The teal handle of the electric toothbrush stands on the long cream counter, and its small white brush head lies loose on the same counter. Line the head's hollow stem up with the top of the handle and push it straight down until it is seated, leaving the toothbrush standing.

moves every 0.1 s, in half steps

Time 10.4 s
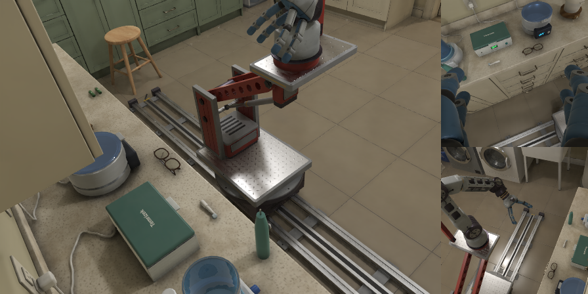C542 R517606451431566470469510594126t518426647i518574647m482574647r482426647e546512547

hold
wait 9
R495506496495506493500t500504500i500496500m500496500r500504500
R492512491490512487500t500505501i500493502m500493502r500507502
R486518486485520480500t500517505i500474506m500474506r500526506
R482522481479526475500t500501499i500500499m500500499r500500499
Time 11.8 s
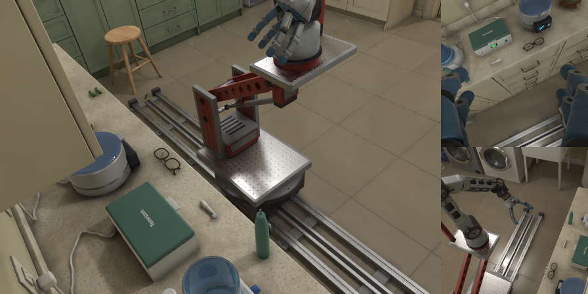C542 R515608449435570471478518596114t518434649i518564649m482564649r482436649e547512545

R478528477474532469500t500500498i500503497m500503497r500497497
R476532475471536466500t500500497i500506496m500506496r500494496
R475536474471538466500t500507499i500497498m500497498r500503498
R475536474471540466500t500505499i500492499m500492499r500508499
R473536473471542466500t500505500i500491500m500491500r500509500
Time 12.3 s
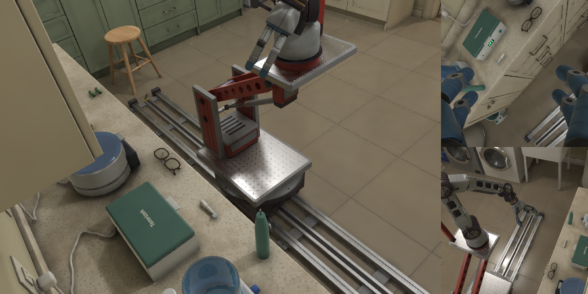C542 R510617443448580472517542589104t518440647i518560647m482560647r482440647e548511537

R474534471471542466500t500504500i500495500m500495500r500505500
R474534471472542467500t500507500i500495500m500495500r500505500
R475534474474544469500t500508500i500494500m500494500r500506500
R473534473473546470500t500508500
R474534471474546471500t500507500i500494500m500494500r500506500
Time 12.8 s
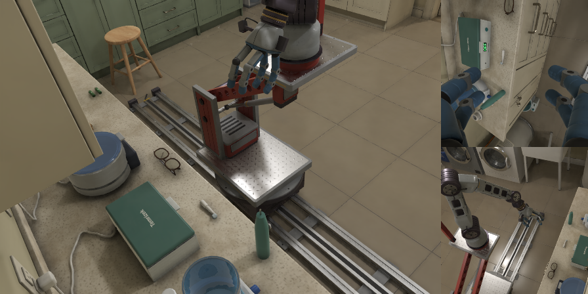C542 R503626436460586469561550561085t518450646i518551647m482551647r482449647e546512525

R474534471476546473500t500507499i500495500m500495500r500505500
R475534474477548471500t500506497i500494500m500494500r500506500
R475532474479550472500t500506495i500492495m500492495r500508495
R473532473480550474500t500506493
R473532473482550475500t500505492i500495493m500495493r500505493
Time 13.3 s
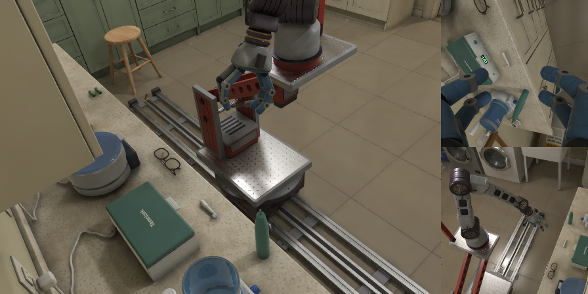C542 R497635428468589467590539518063t518461641i518540643m482540643r482460643e540514513

R473532473482552475500t500505492i500495492m500495492r500505492
R475534474483554476500t500507492i500493489m500493489r500507489
R476534473485554477500t500506495i500496493m500496493r500504493
R476534473488554477500i500496496m500496496r500504496
R476534473488554477500t500503503i500493498m500493498r500507498
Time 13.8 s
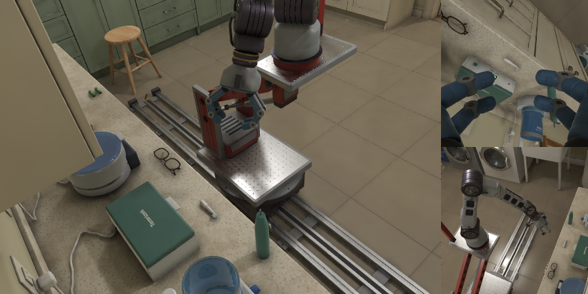C542 R490644421472591469593517468046t518470631i518532631m482532631r482468631e533518500

R476536473489554478500t500506504i500482493m500482493r500518493
R476534473491556480500t500495502i500499500m500499500r500501500
R476534473494556479500t500497497
R477534474495556481500t500504496i500503503m500503503r500497503
R477536474497556482500t500504498i500502501m500502501r500498501
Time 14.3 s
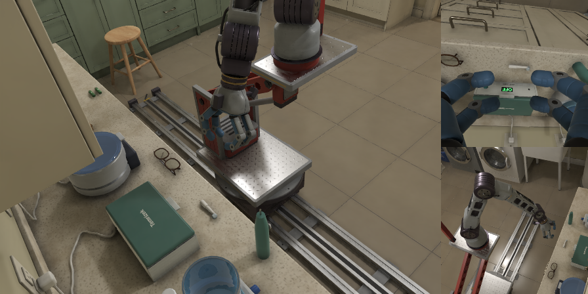C542 R484653415476594475568498426040t518471631i518527631m482527631r482473631e527525488

R479536475497558482500t500500499i500502500m500502500r500498500
R477536474498558483500
R479534472498558483500
R479534472500558484500
R479534475500558484500
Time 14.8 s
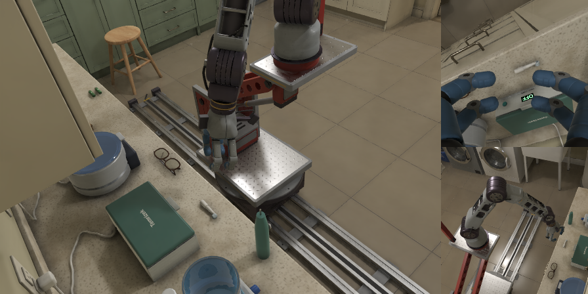C542 R478662408480597485521489403042t518471630i518529631m482529631r482471631e520533476

R479534475500558484500
R479534475501558486500
R480534474501558486500
R480534474501558486500
R479532475501558486500
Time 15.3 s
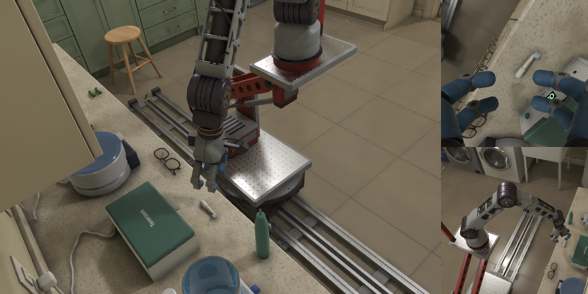C542 R473671402489599495468491406042t518471630i518529631m482529631r482471631e513544466

R479532475503558487500
R482530478502554488500
R485526480500546490500
R487520484501536493500
R490516487501528493500
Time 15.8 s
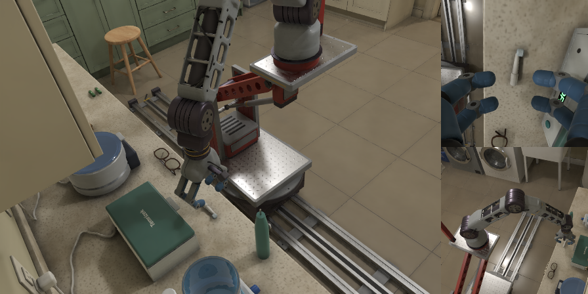C542 R469678396497600500430498429042t518471630i518529631m482529631r482471631e507555459

R493512492501522496500
R495508493500514497500
hold
R498502499500502500500
hold
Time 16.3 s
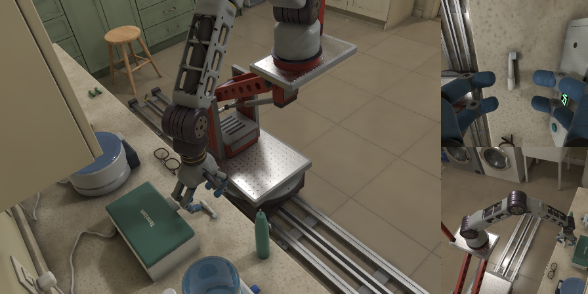C542 R468680395500600500422500437042t518471630i518529631m482529631r482471631e505558458

hold
R505508504t500503500i500498500m500498500r500502500
R509520508500502500500t500506500i500495500m500495500r500505500
R511532506r500505500
R506538502498502499500i500495500m500495500r500505500
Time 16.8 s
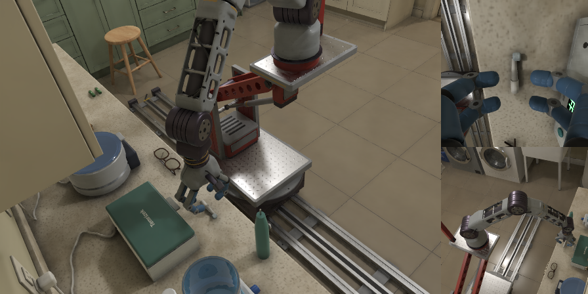C542 R470683396500600500421500438033t518476630i518525631m482525631r482475631e505559457

R502540501i500495500m500495500r500505500
R498536499t500501500
R497526497t500502500r500502500
R498518499t500500499i500497499m500497499r500503499
R498510499t500503498i500493497m500493497r500507497
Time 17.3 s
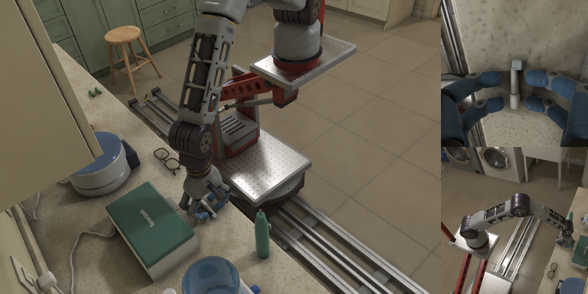C542 R470691396501600500421500438026t518478630i518520630m482520630r482480630e503564455

R500506500t500501500i500501500m500501500r500499500
R500504500t500501501r500498501
Ri500504502m500504502
hold
Rt500502500i500499500m500499500r500501500
Rt500505500i500495500m500495500r500505500
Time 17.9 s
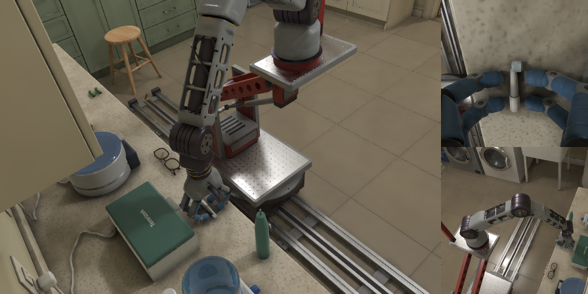C542 R469692396501600500421500438025t518480630i518521631m482521631r482480630e503564454

Rt500506500
Ri500495500m500495500r500505500
Ri500495500m500495500r500505500
Rt500502500i500495500m500495500r500505500
Rt500503500i500495500m500495500r500505500
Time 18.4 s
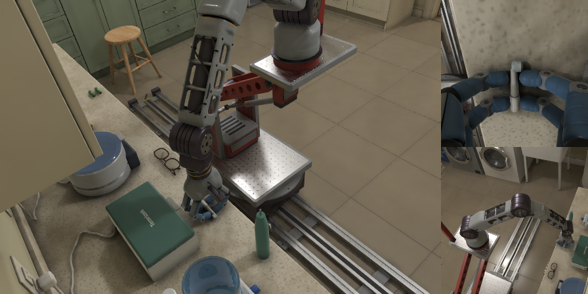C542 R469692396501600500421500438011t518486630i518513631m482514631r482487631e503564454

Rt500503500i500495500m500500499r500499500
Rt500504500i500495500m500500499r500499500
Rt500504500i500495500
Rt500500499i500497498m500496499r500505498
Rt500503497i500493495m500491496r500510495
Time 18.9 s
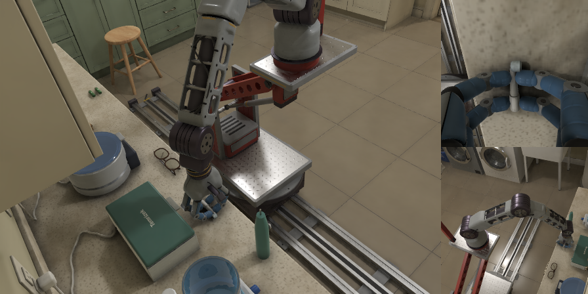C542 R470692396501600500421500438004t518489631i518509631m482513630r482487631e503564454

Rt500506495i500489492m500488494r500513493
Rt500507495i500489493m500488494r500512493
Ri500490494m500489494
hold
Rt500506497
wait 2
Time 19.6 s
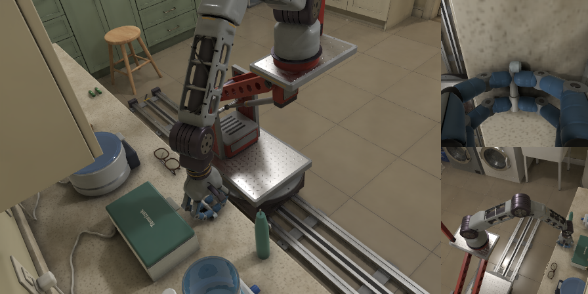C542 R469692396500600500421500438002t518490629i518507630m482511630r482489630e503564454

R500492500
R500484500
R500472500
R500464500
R500458500
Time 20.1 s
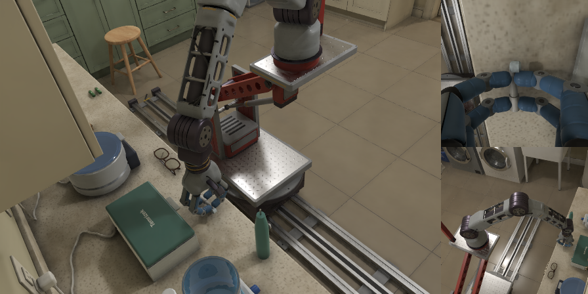C542 R470687396500600499421500438002t518490629i518507630m482511630r482489630e504561456

R500460500
R500474500
hold
hold
R503484500495504503500
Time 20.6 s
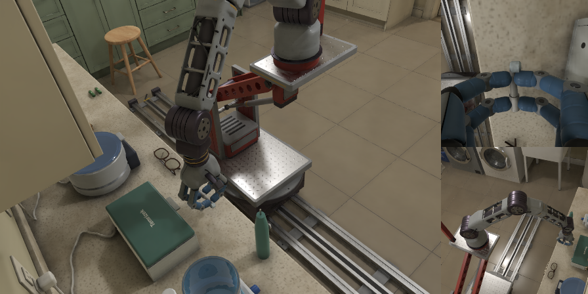C542 R470681396500600499421500439002t518490629i518507630m482511630r482489630e505558458

R508468499489506507500
R514450499482510509500
R519444495480512509500
R523434493473516511500
R527434489468518510500
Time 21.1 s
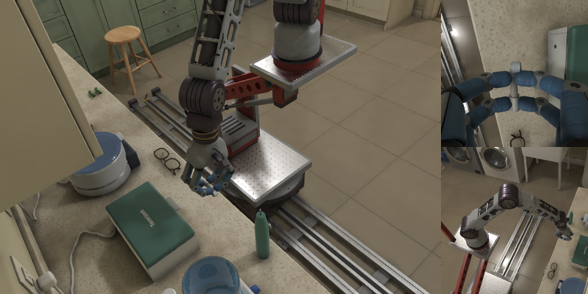C542 R474668394491598481416482449002t518490629i518508630m482511630r482489630e512545466

R529436487467520509500
R528440484467520506500
R531446484467520506500
R529450483465520505500
R531456481465518502500
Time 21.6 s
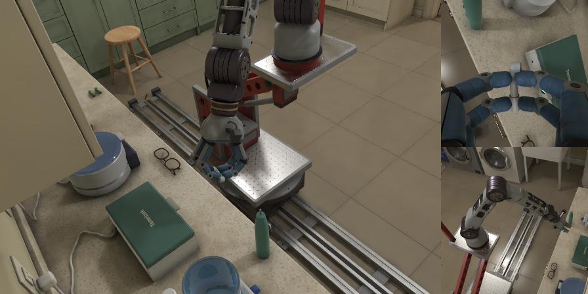C542 R480654390480589458410466471002t518490629i518508630m482511630r482489630e521533477

R529460480464518499500
R528464479463518498500
R528466479463516498500
R529468477463514495500
R530472476464514494500
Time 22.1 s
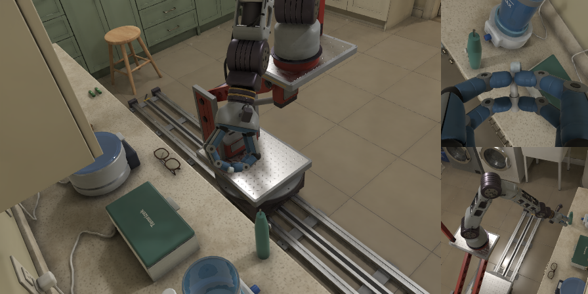C542 R488643383473570433407463499002t518490629i518508630m482511630r482489630e527528481

R529476474462512493500
R529478474462512493500
R526480475461510491500
R527484473462508490500
R523488472462508490500
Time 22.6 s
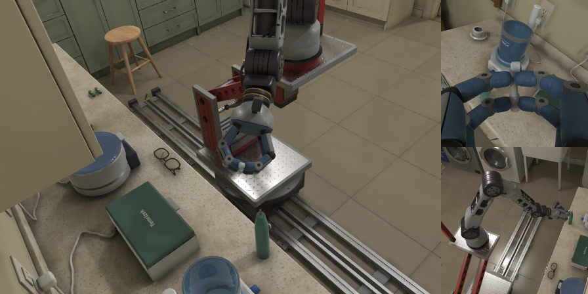C542 R495637376471547416405474519002t518490629i518508630m482511630r482489630e530529478

R524492468462506490500
R524494468462506490500
R521498468462504487500
R521504465460502488500
R519510464462500490500
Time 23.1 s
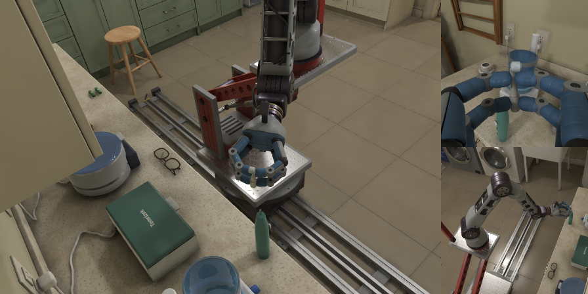C542 R500636367471519406404492528002t518490629i518508630m482511630r482489630e530538467

R515514466466500491500
R511514470469500493500
R507514475475500495500
R504512483483498496500
R500506490
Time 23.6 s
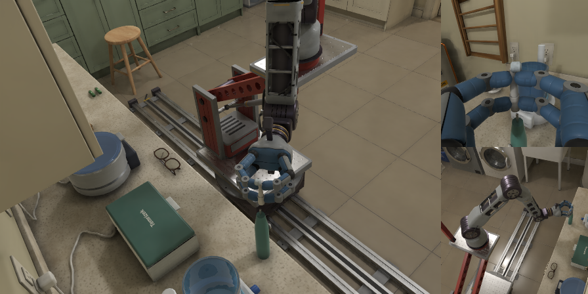C542 R503638360472501404404503528002t518490629i518508630m482511630r482489630e529550455

R500504497497500500500
hold
R500502500
hold
R498504499
R495510496
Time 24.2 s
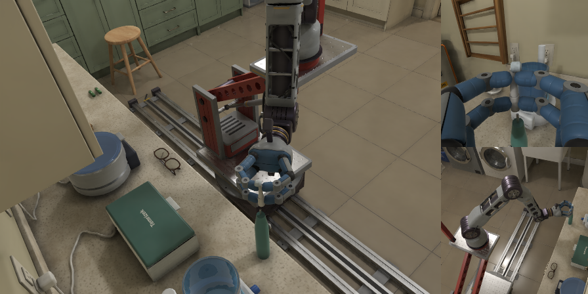C542 R503639360472500404404503528002t518490629i518508630m482511630r482489630e529551454

R495514496
R497512497
R498510499
R498508499i500489493r500511495
R500508500
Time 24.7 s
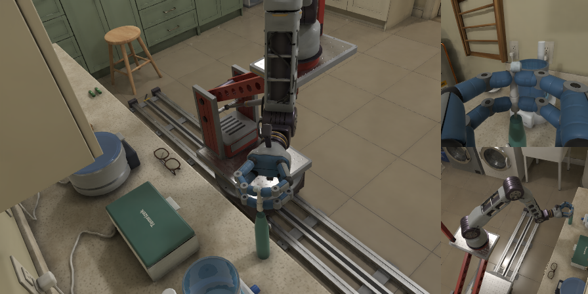C542 R502642359472500404404503528002t518490629i518508630m482511630r482489630e528554452

R500508500
R500508500
hold
hold
R500508500
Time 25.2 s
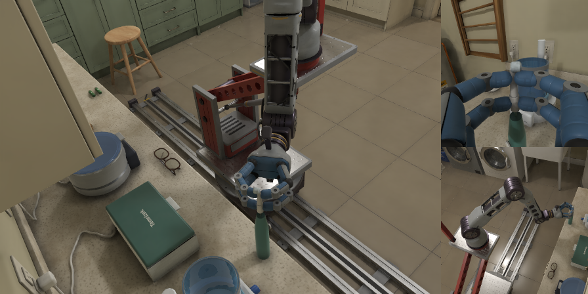C542 R502643359472500404404503528002t518490629i518508630m482511630r482489630e528555451

R500516500
R500520500
R500522500
R502520501
R502522501
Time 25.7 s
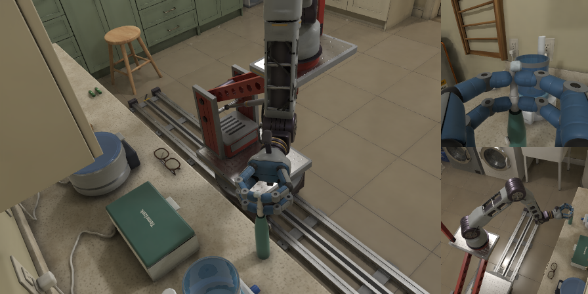C542 R502646359472500404404503528002t518490630i518508630m482511630r482489630e528557449

hold
R500514500
hold
R500512500
R500508500
R500502500
R502498501
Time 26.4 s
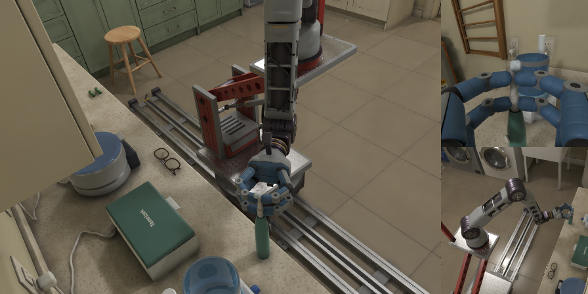C542 R502647359472500404404503528002t518490630i518508630m482511630r482489630e528558449

R500494500
R500494500
hold
hold
hold
R500504500
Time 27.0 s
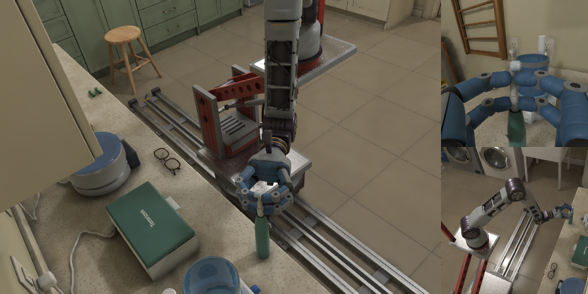C542 R502646359472500404404503528002t518490630i518508630m482511630r482489630e528557450

R500510500t500504497i500491494m500491495r500509495
Rt500501499i500497498m500497498r500503498
Rt500499500i500501500m500501500r500500501
Rr500499500
Rt500499500i500501500m500501500
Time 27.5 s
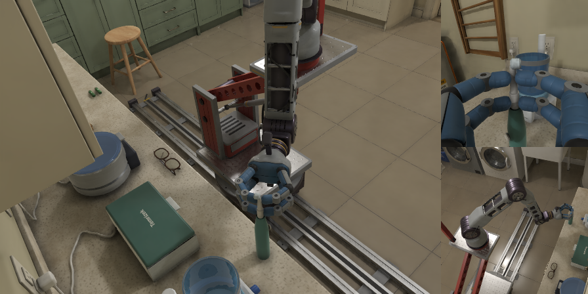C542 R502647359472500404404503528004t518489630i518509630m482512630r482488631e528558449

Rt500498500i500501500m500501500r500499500
Rt500497500i500503500m500503500r500497500
Rt500493500i500509500m500507500r500493500
Rt500491501i500512500m500510500r500491500
Rt500492501i500510500
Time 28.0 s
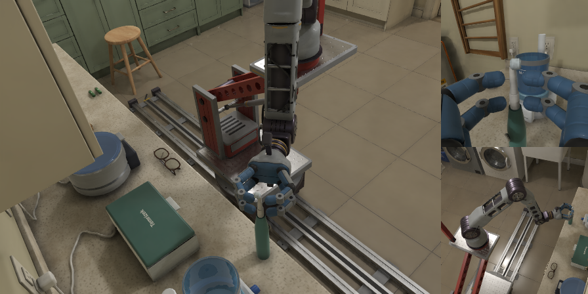C542 R502647359472500404404503528022t518480630i518518630m482520630r482480631e528558449

Ri500506500m500504500
Ri500503500r500498500
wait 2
R500500503i500501500m500501500r500499500
R503500513t500496500i500504500m500504500r500496500
R508498525t500499500i500501500m500501500r500499500
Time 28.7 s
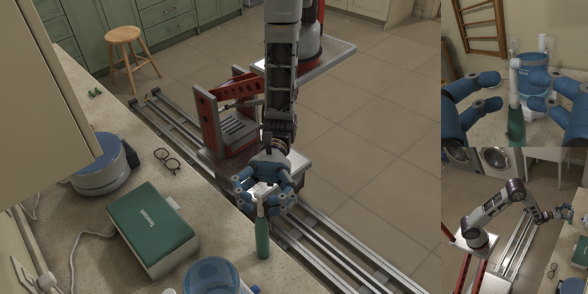C542 R502647360472500404404503528030t518477631i518523631m482523630r482477631e528558449

R513496541t500496500i500504500m500504500r500496500
R517490552503500500500t500499500i500501500m500501500r500499500
R516486559508500496500t500496500i500504500m500504500r500496500
R516478559512500494500t500499500i500501500m500501500r500499500
R516472554517500495500t500497500i500504500m500504500r500496500
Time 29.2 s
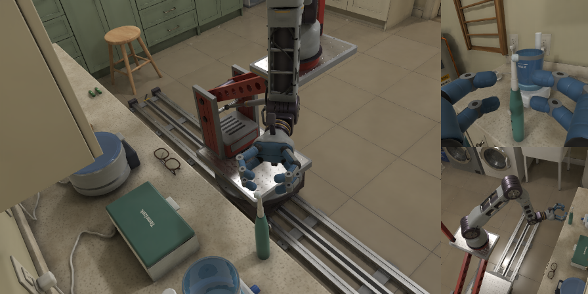C542 R506645374472506404404504529040t518472631i518528631m482528631r482472631e530550455

R513468544518500497500t500499500i500501500m500501500r500499500
R510468532517500495500t500496500i500504500m500504500r500496500
R507470523514500496500t500494504i500506504m500506504r500494504
R506476515510500498500t500491509i500509509m500509509r500491509
R502482510t500491512i500509512m500511513r500489512
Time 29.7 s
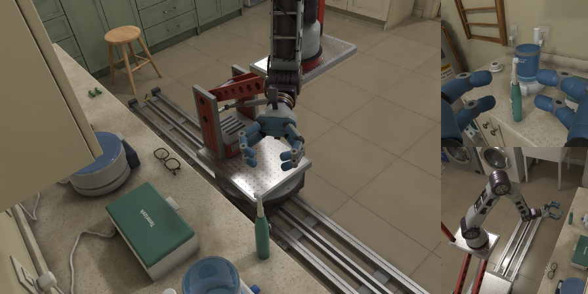C542 R508637382472519406404503529055t519465635i518535635m482535635r482465636e533536468

R500490503t500491511i500510511m500510511r500490511
R500496500501500498500i500507507m500506507
R500500500
hold
hold
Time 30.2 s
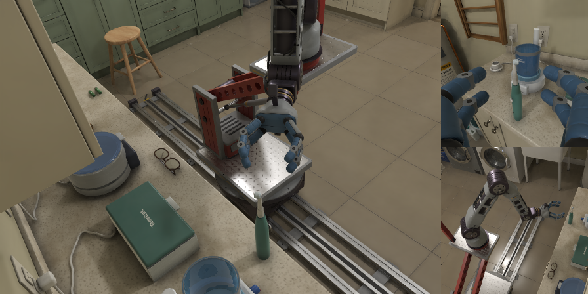C542 R509636382472520406404503529074t519456646i518546646m482545647r482455646e533534470

Rt500499500
hold
Rt500499500
hold
hold
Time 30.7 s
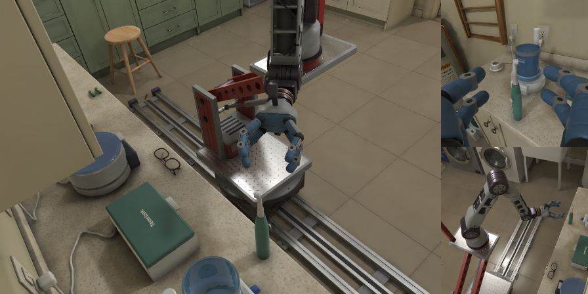C542 R509636382472520406404503529075t519455646i518546646m482545647r482455646e533534470

hold
hold
hold
hold
hold
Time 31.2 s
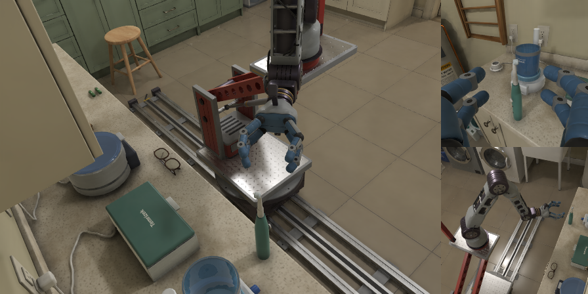C542 R509636382472520406404503529075t519455646i518546646m482545647r482455646e533534470

done
